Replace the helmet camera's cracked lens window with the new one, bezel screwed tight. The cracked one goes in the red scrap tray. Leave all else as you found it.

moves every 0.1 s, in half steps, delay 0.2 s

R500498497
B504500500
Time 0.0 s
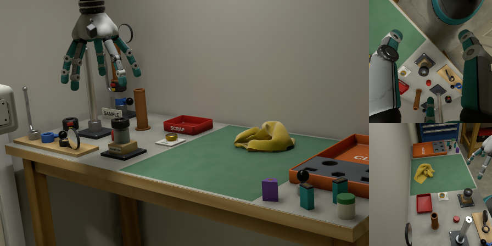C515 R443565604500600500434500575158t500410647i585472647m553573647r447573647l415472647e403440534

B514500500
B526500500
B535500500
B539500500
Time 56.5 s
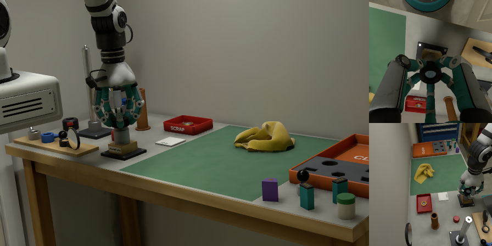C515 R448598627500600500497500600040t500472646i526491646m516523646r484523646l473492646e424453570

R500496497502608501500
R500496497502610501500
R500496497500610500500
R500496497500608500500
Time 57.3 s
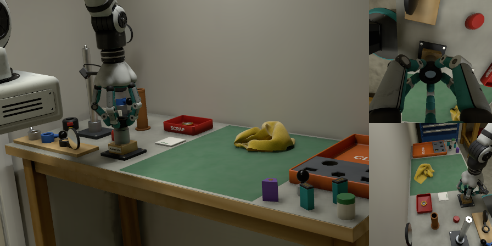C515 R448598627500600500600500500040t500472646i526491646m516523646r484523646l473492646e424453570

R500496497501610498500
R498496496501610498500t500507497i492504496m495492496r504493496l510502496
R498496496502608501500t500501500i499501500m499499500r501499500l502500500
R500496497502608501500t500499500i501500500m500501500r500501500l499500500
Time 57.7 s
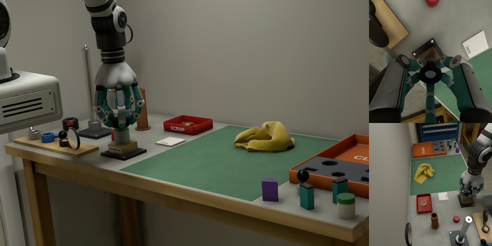C515 R448598627500600500570500428040t500472646i527492646m516523646r484522646l473491646e424454570

R500496497500608500500r499500500
R500498497500598500500t500499499m500501499r499500499l499499499
R500498497500560500500i501500499m500501499r499500499
R500498497500522500500t500496500i504499500m502503500r497503500l496498500
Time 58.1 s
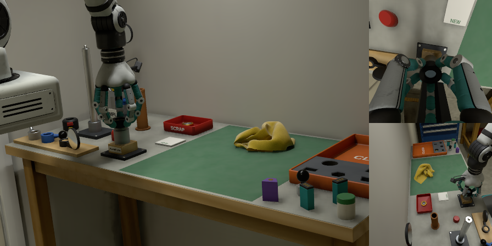C515 R448597627500600500499500400044t500470647i528491646m517524647r483524646l471491647e424453570

Rt500493500i508498500m505506500r495507500l493497500
Rt500493500l494498500
Ri504499500r497504501l496499500
R500498497500480500500
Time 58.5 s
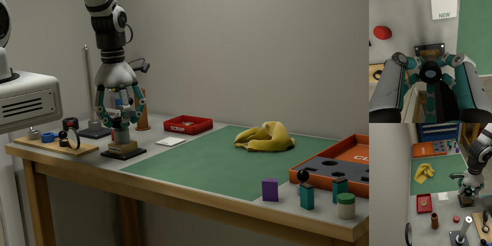C515 R448597627500600500481500402053t500465646i533489646m520528646r480528646l467489646e424453570

R500498497500438500500
R500498497500404500500
R500498497500392500500
R500498497500392500500
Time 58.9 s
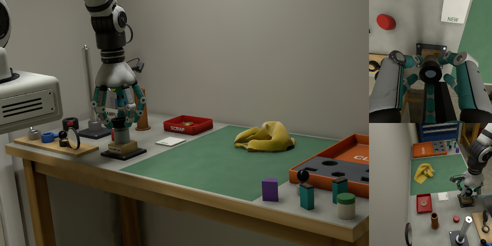C515 R448597627500600500510500401060t500462646i536489646m522531646r478531647l465489646e424453570

R500498497501392498500
R500498497501392498500
R500498497500392500500
R500498497500392500500
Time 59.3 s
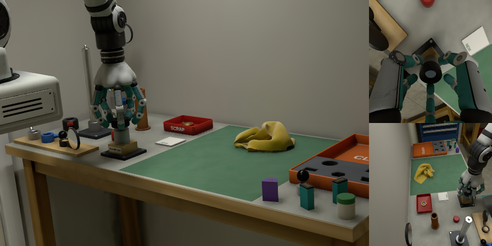C515 R448598627500600500579500438060t500462646i536489646m522531646r478531647l465489646e424453570

R501498498500392500500
R500498497500392500500
R500498497500392500500
R500498497500392500500
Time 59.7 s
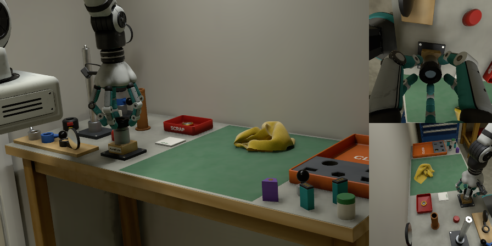C515 R448597627500600500599500513060t500462646i536489646m522531646r478531647l465489646e424453570

R500498497500392500500
R500498497500392500500
R500498497500392500500
R500498497500392500500
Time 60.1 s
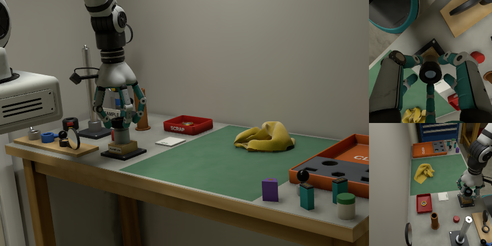C515 R448598627500600500560500580060t500462646i536489646m522531646r478531647l465489646e424453570

R500498497500392500500
R500498497500392500500
R500498497501392498500
R500498497501392498500
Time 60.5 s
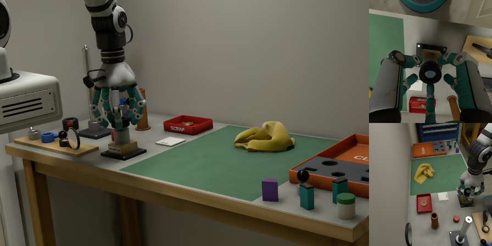C515 R448598627500600500485500599060t500462646i536489646m522531646r478531647l465489646e425453570

R500496497500392500500
R500498497500392500500
R500498497500392500500
R500498497501390498500
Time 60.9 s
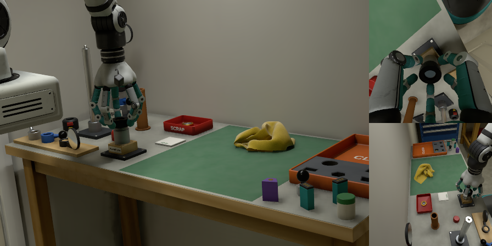C515 R448597627500600500419500558060t500462646i536489646m522531646r478531647l465489646e424453570

R500498497501390498500
R500498497500392500500
R500498497500392500500t500501500i499500500m499499500r502498500l501500500
R500498497500392500500t500505500i495501500m497496500r504495500l505501500
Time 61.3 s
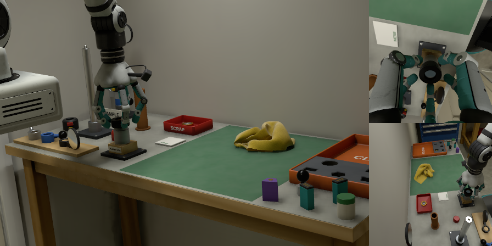C515 R448598627500600500402500482060t500462646i536489646m522531646r478531647l465489646e424453570

R500498497501400498500t500508500i492502500m495493500r505493500l508502500
R500498497501436498500t500510500i490503500m494491500r503496499l510503500
R500498497500476500500t500504500i496501500m497496500r503495500l504502500
Rt500504500i496501500m497496500r503496500l504502500
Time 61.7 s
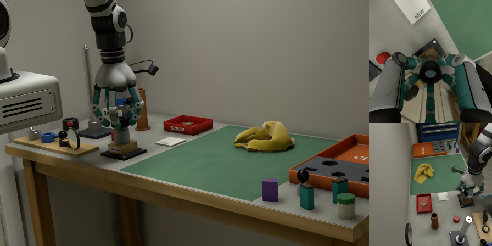C515 R448598627500600500439500420048t500468646i531490646m519526646r481526647l470490646e424453570

Rt500499500i501500500m500500499l499500500
R500498497500508500500t500504499i495502498m497495498r502497498l506502498
R500500497500544500500t500508496i489504495m493490495r506492495l512504495
R500500497500584500500t500512495i484505493m490486493r508489493l517505492
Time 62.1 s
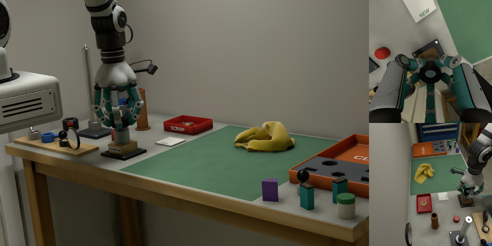C515 R448597627500600500443500418043t500470647i528491647m517524647r483523647l472491647e424453570

R500498497500604500500
R500498497500608500500r507489494
R500498497500610500500l515503493
R500498497500610500500
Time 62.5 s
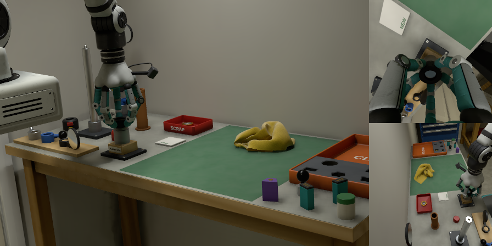C515 R448598627500600500406500465040t500472646i526491646m516522646r484522646l473492646e424454570

R500498497500608500500
R500498497500608500500
R500498497502608501500
R500498497502608501500
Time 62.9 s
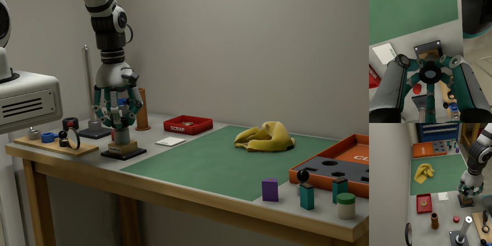C515 R448598627500600500410500543040t500472646i526491646m516523646r484522646l473492646e424454570

R500498497500608500500
R500498497500608500500
R500498497500610500500
R500498497500610500500i486506494m491488494l516502493
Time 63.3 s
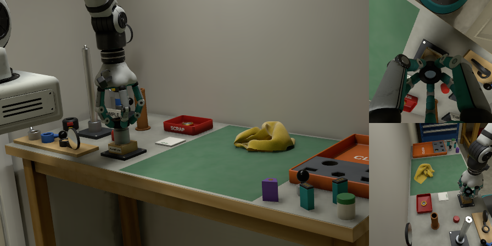C515 R448598627500600500467500595040t500472646i526491646m516523646r484522646l473492646e425454570

R500498497500608500500
R498498496500608500500
R498498496502608501500
R498498496502608501500
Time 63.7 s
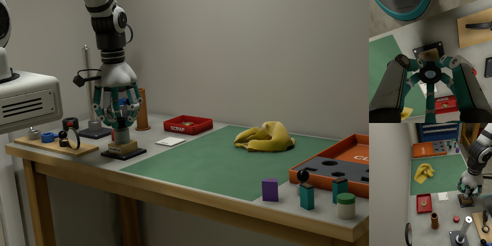C515 R448598627500600500545500589040t500472646i526491646m516523646r484522646l473491646e425454570

R498496496500610500500
R500498497500610500500
R500498497500608500500m492486493r507488494
R500496497500608500500
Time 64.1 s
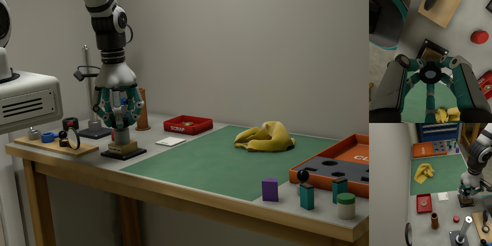C515 R448598627500600500596500530040t500472646i526492646m516523646r484523646l473491646e425454570

R500498497500608500500
R498498496500608500500
R498496496500608500500t500509496i488504494m493489494r506490495l514502494
R500498497500608500500t500504499i495502498m497495498r502496498l506501498
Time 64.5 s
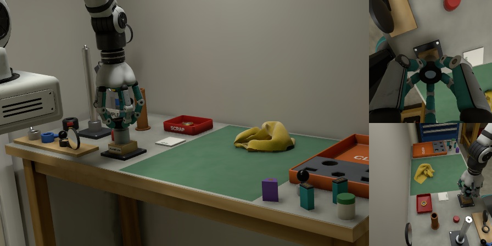C515 R448598627500600500588500453040t500472646i526492646m516523646r484522646l473491646e425454570

R500498497500608500500t500499500i500501500m500501500r499500500l499500500
R500496497502610501500i501500500r500501500
R500498497502610501500m500501500r500501500
R500498497500580500500t500499500i501500500r499501500l500499500
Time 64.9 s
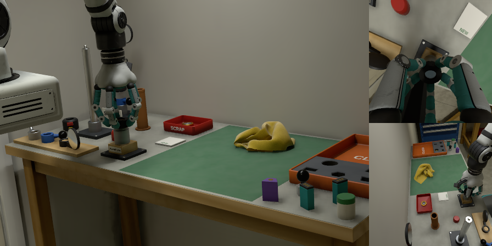C515 R448598627500600500528500404042t500471647i528491647m517524647r483523646l472491647e424454570

R500498497500538500500t500498500i502500500m501502500r498501500l498499500
Rt500494500i506498500m504505500r496504500l494497500
R500498497t500493500i508498500m505506500r496506500l493497500
Ri506498500
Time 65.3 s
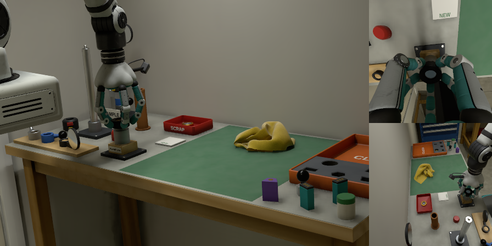C515 R448598627500600500481500402046t500469647i529490647m518525647r482525646l470491647e425454570

R500498497500496500500l497499500
R500498497500464500500
R500498497500424500500
R500498497500400500500
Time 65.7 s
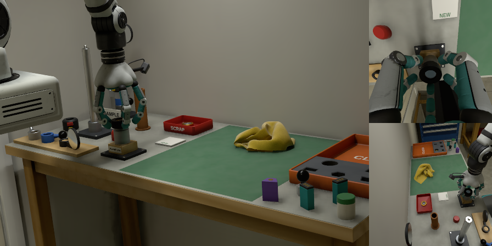C515 R448598627500600500485500401059t500463647i536488647m522531647r478530646l464488647e425454570

R500498497501394498500
R500498497501394498500
R500498497500394500500
R500498497500394500500
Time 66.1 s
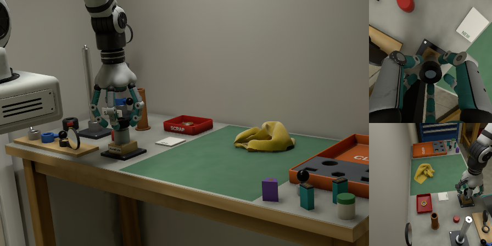C515 R448598627500600500554500416059t500463647i536488647m522531647r478530646l464488647e425454570

R500498497500394500500
R500498497500394500500
R500498497500394500500
R500498497500394500500
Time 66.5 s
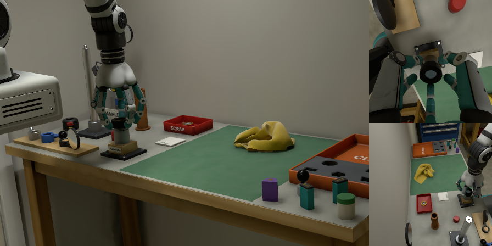C515 R448598627500600500598500478059t500463647i536488647m522531647r478530646l464488647e424454570

R500498497500392500500
R500498497500392500500
R500498497500394500500
R500498497500394500500
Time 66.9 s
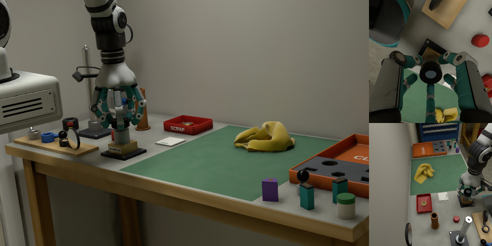C515 R448598627500600500584500554059t500463647i536488647m522531647r478530646l464488647e425454570

R501498498500394500500
R501498498500394500500t500502500i498501500m499498500r500499500l502501500
R500498497500394500500t500505500i495502500m497495500r502496500l505502500
R500498497500398500500t500509500i492503500m495493500r505493500l508503500
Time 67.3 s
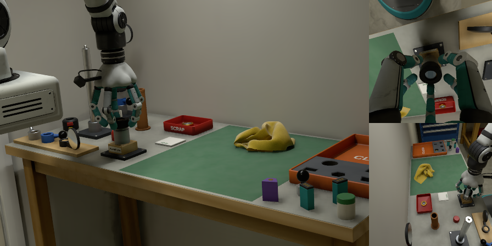C515 R448598627500600500522500598059t500463647i536488647m522531647r478530646l464488647e425454570

R500498497501434498500i490503500m494492500r506491500l510503500
R500498497501474498500t500505500i495501500m497496500r503496500l505502500
Rt500504500i495501500m497496500r503496500l505501500
Rt500505498i492502497m495493497r505494497l508503497
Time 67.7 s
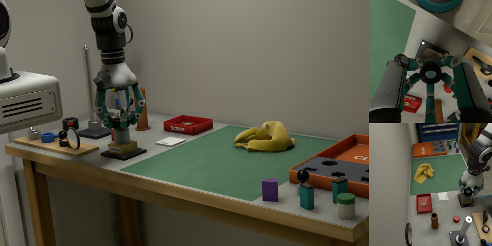C515 R448598627500600500464500593043t500471647i528491647m518524647r482524647l472491647e425454570

R500498497502506501500t500512494i483505491m490485491r510487492l517506491
R500498497502540501500t500516492i478507488m486480487r514482488l523508487
R500496497500580500500m487481488l522507488
R498496499500602500500i478508488m486481488r513481489l523507488
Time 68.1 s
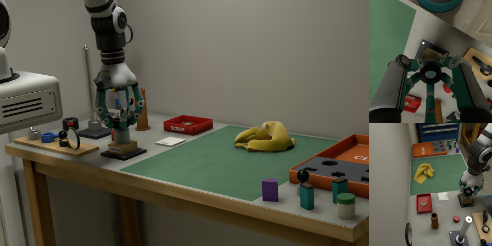C515 R448598627500600501468499595040t500473646i526491646m517523647r484523646l473491647e425454570

R498496499500606500500t500515492m485480487r513481488l523507487
R500496497502606501500i478509487
R500496497502606501500
R500496497500606500500
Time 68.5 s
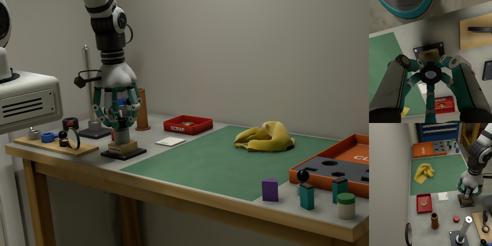C515 R448598627500600500539500592039t500473646i526491646m516523646r484522646l474491646e424454570

R500496497500606500500
R500496497502608501500
R500496497502608501500
R500496497500606500500
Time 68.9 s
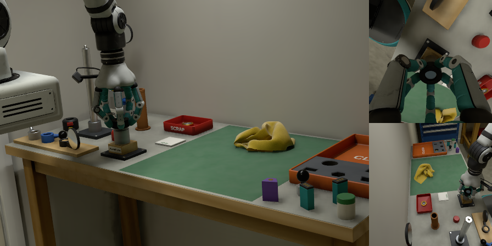C515 R448598627500600500593500538039t500473646i526491646m516523646r484523646l474492646e424454570

R500496497500606500500i478510488r512480488
R500496497502606501500
R500496497502608501500
R501496498500608500500i479513487m483482487r509479488l523504488
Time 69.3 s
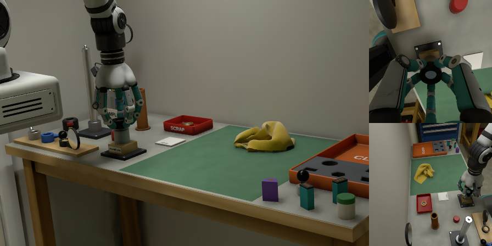C515 R448598627500600500592500461039t500473646i526490646m518522646r485523646l474493646e424454570

R501496498500608500500i479515487m480484487r507478489l523502489
R501496498500604500500i481519487m478486487r504476489l523498489
R500498497500462500500i481521487m476487487r501474489l523495489
Ri484524488m474490488r499471489l525490489
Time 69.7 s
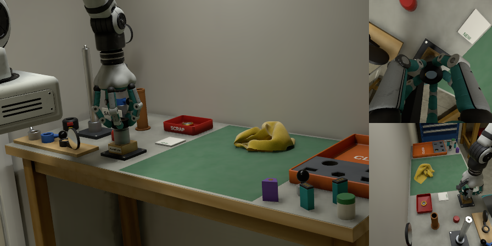C515 R448598627500600500540500409040t500473646i524485646m522518646r491526645l474498645e424454570

Rm476490488r500472488l527490488
Ri483517488m482487488r506475487l527498487
Ri482509490m484485489r509477488l526502487
R495498493t500508497i491504496m492492495r505488495l514501495
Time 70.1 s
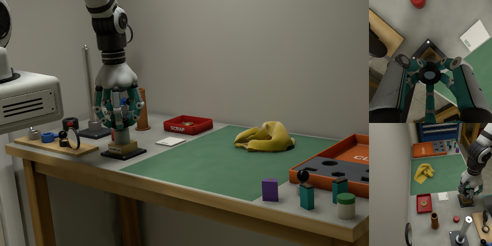C515 R449598628500600500563500422039t500472646i525497645m515522646r482522646l472490646e425454570

R497496495t500499500i500499500m499500500r500499500l501500500
Rm500501500r499500500l500499500
Ri500500499r499500500l500499500
Rt500500499i500500499m499500499l500499499
Rt500499499m499500499r499500499l499499499
R498488496t500497500i501499499m500501499r498501499l497499500
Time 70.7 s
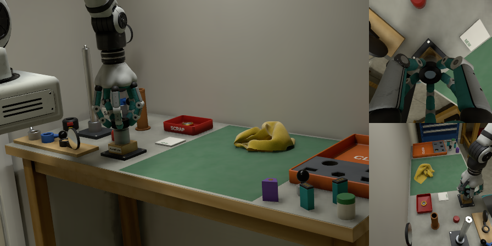C515 R448598628500600500562500422043t500471646i528495646m517524647r482524647l471490647e425454570

R497468497t500493500i506496500m504506499r495505499l494498500
R497442497t500490501i511493501m507510500r494508501l491498501
R500420497t500488501i513492501m509512500r494510501l490497500
R500406497t500488501i512494501m508511501r494510501l489497500
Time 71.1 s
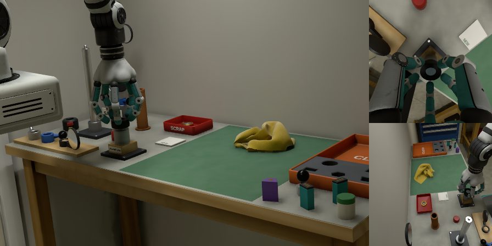C515 R448594628500600500562500422051t500466646i531493645m519526646r479526646l468489646e424452569

R500402497t500488500i511495500m507509500r494510500l489497499
R500416497t500488500i511496500m507509500r493510500l488496500
R500436497t500489500i511496500m507509500r493510500l488496500
R500462497t500489500i511496500m507509500r493510500l488496500
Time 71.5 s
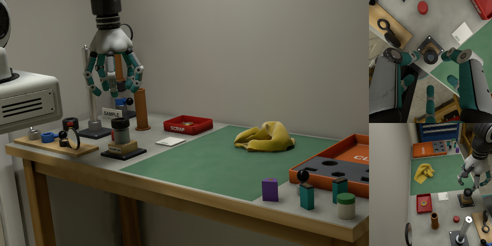C515 R448574628500600501562500422080t500451647i546486647m528539646r472538647l455485646e419444558

R500482497t500489500i511496500m507509500r493510500l489496500
Rt500488500i511496500m507510500r493510500l489496500
Rt500488500i512496500m507510500r493510500l489496500
Rt500489500i512496500m507510500r493510500l488497500
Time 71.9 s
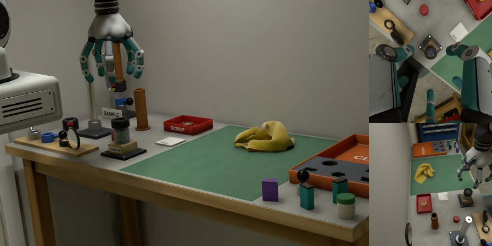C515 R448568627500600500562500422108t500437647i558481647m536550646r464550647l441481647e417442553

Rt500489500i512496500m507510500r493510500l488497500
Rt500488500i511496500m507509500r493510500l489497500
Rt500488500i511496500m507509500r493509500l489496500
Rt500490500i511497500m507509500r493509500l489496500
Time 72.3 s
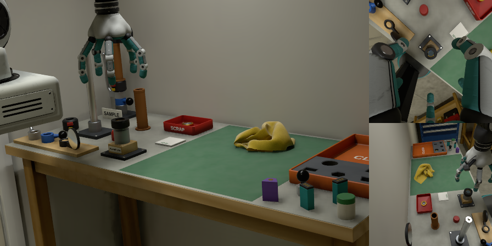C515 R448568627500600500562500422137t500423647i573476647m545562647r455562647l427477647e417442553

Rt500495501m505507500
Rt500496500i504499500
Rt500499500r500501500
hold
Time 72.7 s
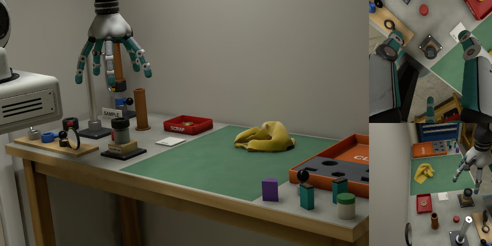C515 R448568627500600500562500422158t500411647i585473647m553573647r447572647l415472647e417442553

hold
hold
hold
hold
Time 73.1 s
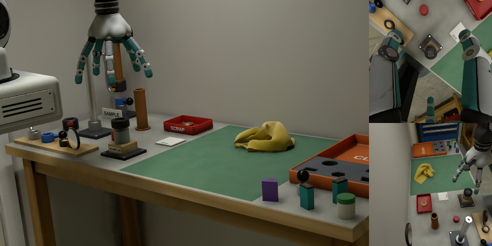C515 R448568627500600500562500422158t500410647i586472647m553573647r447573647l415472647e417442553

hold
hold
hold
hold
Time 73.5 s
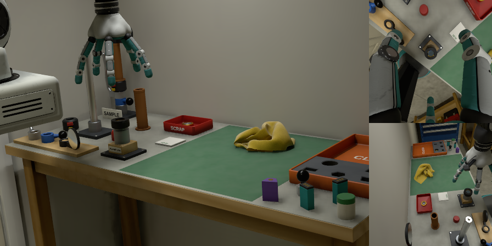C515 R448568627500600500562500422158t500410647i586472647m553573647r447573647l415472647e417442553

done
